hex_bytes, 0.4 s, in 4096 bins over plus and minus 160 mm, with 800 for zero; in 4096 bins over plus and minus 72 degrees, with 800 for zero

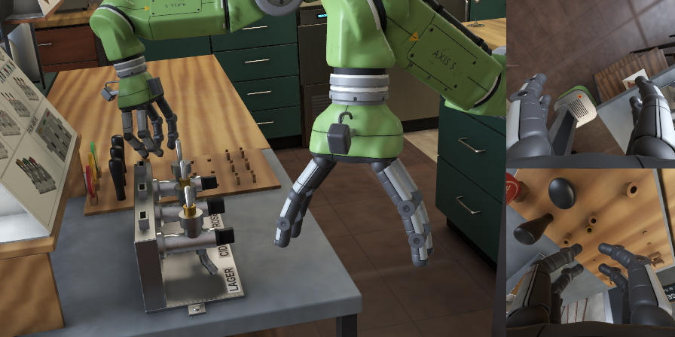R -221 411 1145, 19 98 -9, 44 0 90, 23, tips 18 -19 146, 18 19 146, -18 20 146, -18 -20 147. L 83 333 588, -8 98 -18, -92 0 39, 126, tips 18 74 147, 18 -74 147, -18 -74 147, -18 74 147. Base. Camera 501, -3 38 92, 100 7 0

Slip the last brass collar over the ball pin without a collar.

850808964800800800D23800800800800800800800800800800800800800800800800800800000800800800800800800800800800800800800800800800
